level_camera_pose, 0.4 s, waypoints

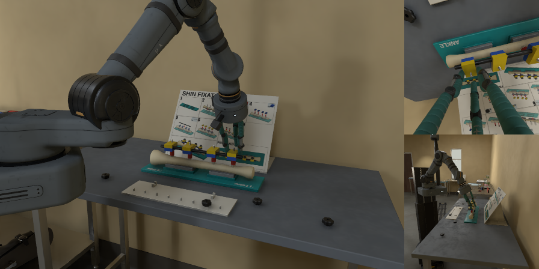R 115 304 985, 15 90 41, -97 21 -10, 35. Base. Camera 1273, 1 26 97, 100 -2 0
R529576496515590541403521490035 B500500500

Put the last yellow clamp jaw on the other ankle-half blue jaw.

R529576496516590540403521490047
